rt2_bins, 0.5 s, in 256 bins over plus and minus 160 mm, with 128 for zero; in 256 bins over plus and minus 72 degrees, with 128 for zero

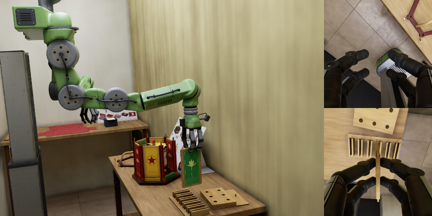R 574 -277 267, 1 -1 -100, 13 -99 1, 1, tips 18 -8 146, 18 9 146, -18 8 147, -18 -9 146. L 222 592 287, -1 0 -100, 71 -71 0, 30, tips 18 23 147, 18 -23 147, -18 -23 147, -18 23 147. Base. Camera 54 -1531 642, 30 94 -14, 95 -31 -6

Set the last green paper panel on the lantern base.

0 135 211 172 129 129 143 255 128 128 128 128 128 128 128 128 128 128 128 128 128 128 128 128 128 128 194 128 128 128 128 128 128 128 128 128 128 128 128 128 128 128
